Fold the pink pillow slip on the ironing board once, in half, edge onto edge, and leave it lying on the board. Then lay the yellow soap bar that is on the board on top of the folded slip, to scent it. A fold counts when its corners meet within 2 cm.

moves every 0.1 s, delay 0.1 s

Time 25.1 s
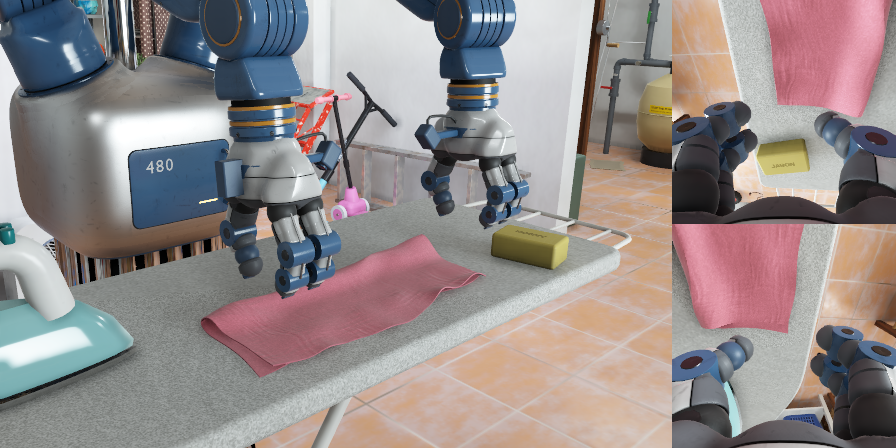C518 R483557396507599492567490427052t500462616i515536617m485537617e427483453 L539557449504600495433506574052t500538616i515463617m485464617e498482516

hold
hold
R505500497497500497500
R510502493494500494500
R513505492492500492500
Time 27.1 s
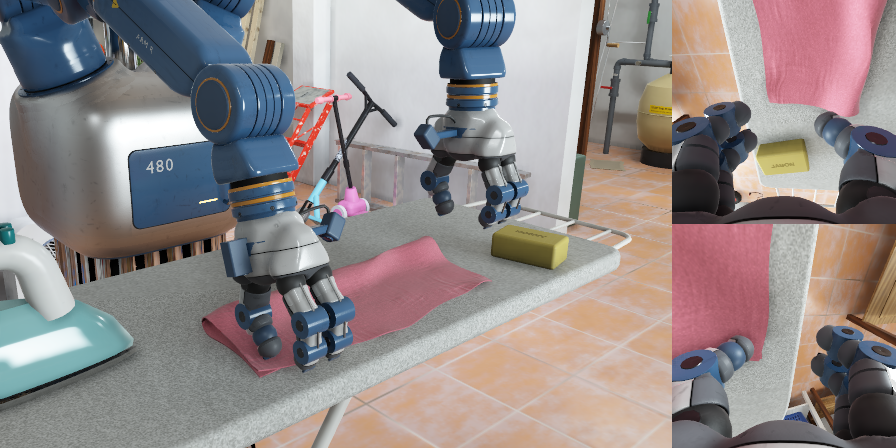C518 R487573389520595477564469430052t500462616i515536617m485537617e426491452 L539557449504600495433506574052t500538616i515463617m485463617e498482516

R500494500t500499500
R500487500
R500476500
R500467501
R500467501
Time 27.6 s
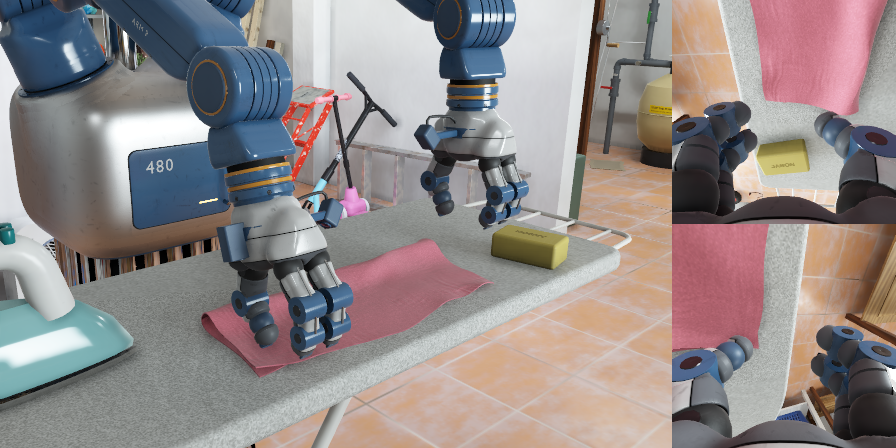C518 R487567388520595477564469430053t500461616i515536617m485537617e425486452 L539557449504600495433506574052t500538616i515463617m485463617e498482516

R500474501
R499486500
hold
hold
hold
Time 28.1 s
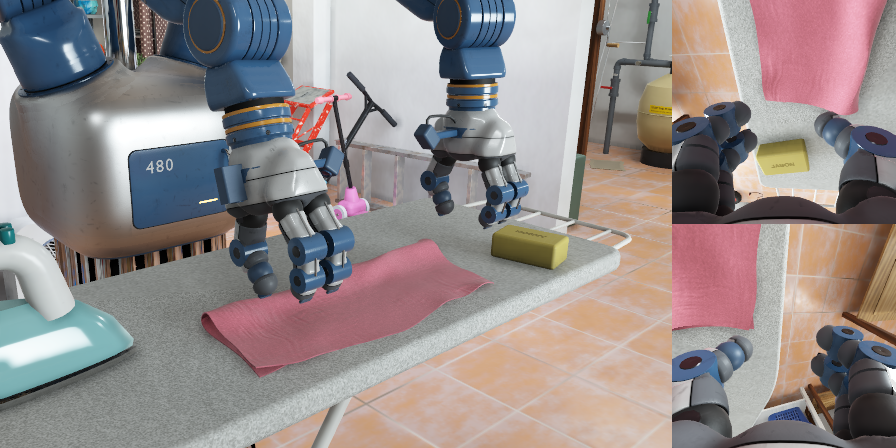C518 R487556388521595477564469430053t500461616i515536617m485537617e424478452 L539557449504600495433506574052t500538616i515463617m485463617e498482516

L503500496497500498500
L506501490493500495500
L509505486491500493500
L509510485490500492500
L507518488492500493500
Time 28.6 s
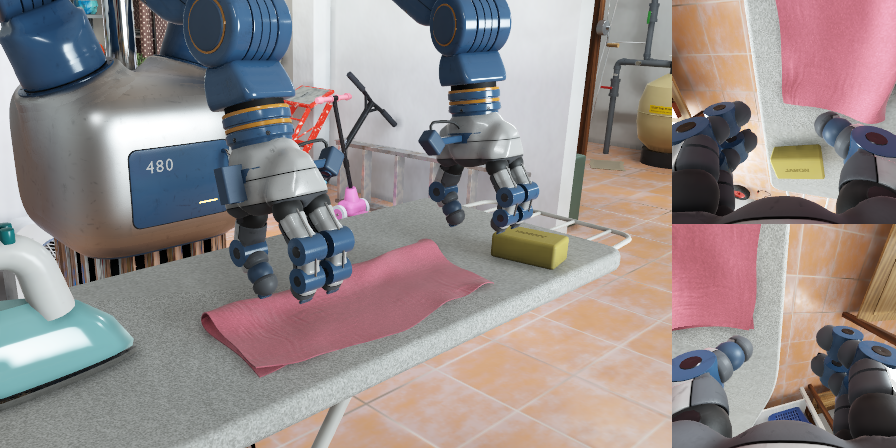C518 R487556389521595477564469430053t500461616i515536617m485537617e424478452 L542559444512598485434519572052t500538616i515463617m485463617e498481516

L506524492494500495500
L503526496
L501522499499500499500
L500516501
L499511501
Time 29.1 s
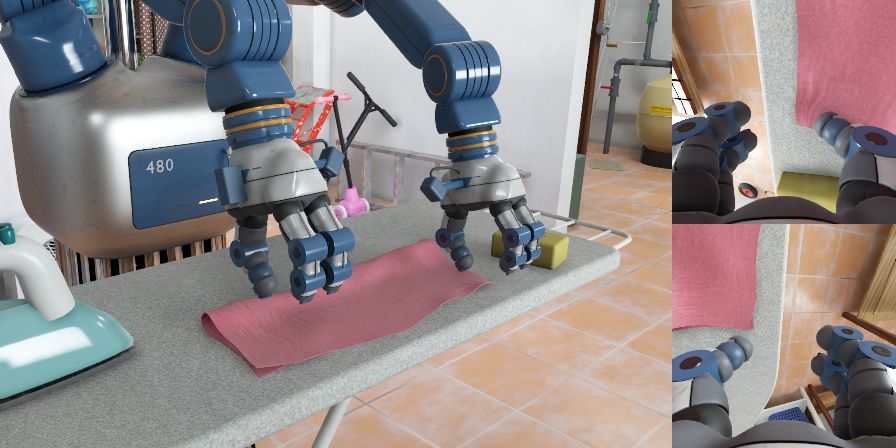C518 R487557388520595477564469430053t500461616i515536617m485537617e424478452 L544571441518596478435528571052t500538616i515463617m485463617e498489515

L499506500
L499501501
L497501503502500501500
L496502505503500503500
L494502507504500503500
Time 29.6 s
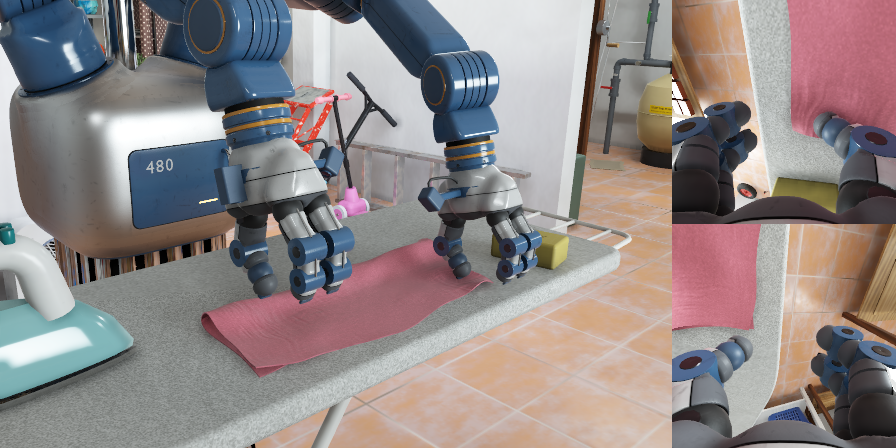C518 R487557388521595477564469430053t500461616i515536617m485537617e424478452 L543573442517596480435526571051t500537616i515463617m485463617e497491515

L494502508504500503500t500502501
L494502508504500503500
L495502507504500503500t500503501
L497501504
L498500502t500504500
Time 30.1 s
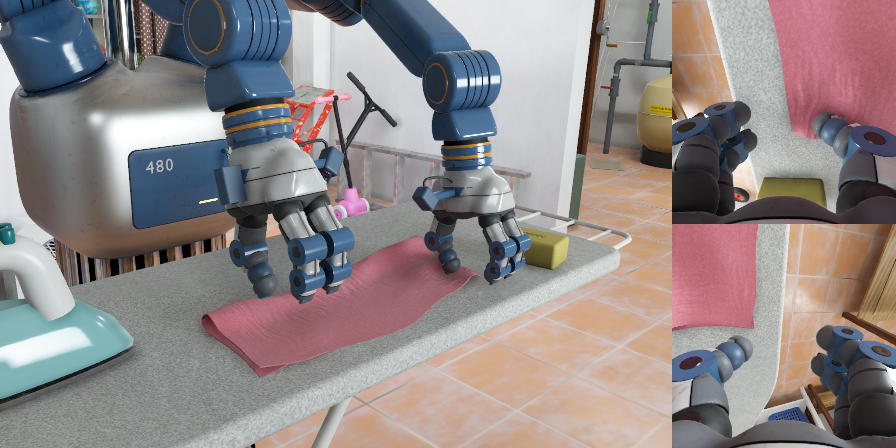C518 R487557389521595477564469430053t500461616i515536617m485537617e424478452 L540574445511598487434517573051t500537616i515463617m485463617e497492514

L499495501
L500488501
L500475500500500500500t500501500
L500466500t500499500
L500467500
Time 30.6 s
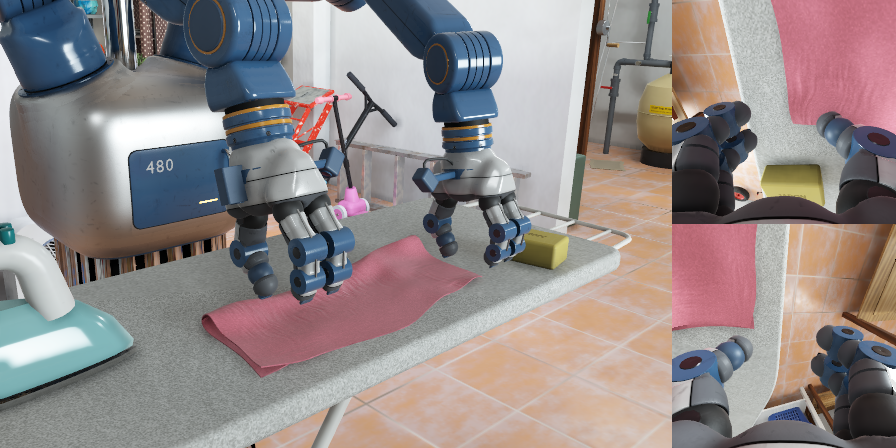C518 R487557388520595477564469430053t500461616i515536617m485537617e424478452 L540567445511599487434517573054t500540616i515463617m485463617e498487515

L499474501
L499485500t500499500
hold
hold
hold
L490501507e504486506
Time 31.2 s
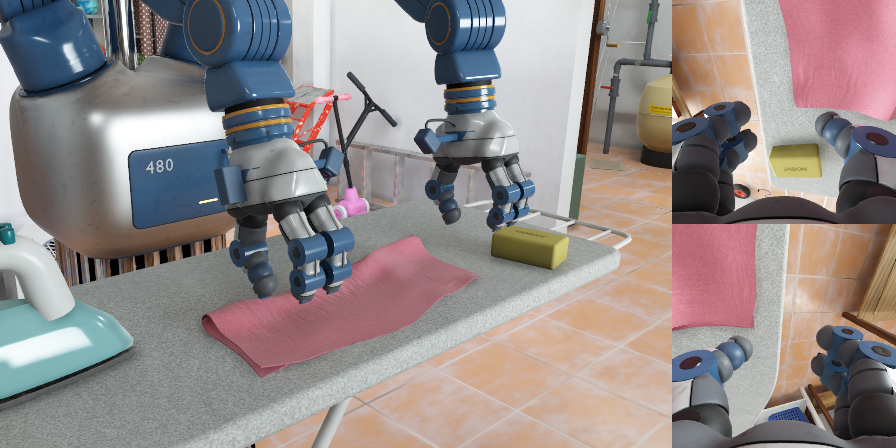C518 R487557388521595477564469430053t500461616i515536617m485537617e424478452 L540558445511599487434517573053t500539616i515463617m485463617e498479516

L479502514501500501500e505474510
L473504518502500501500e501471510
L471509520
L477518516501500501500
L486524509
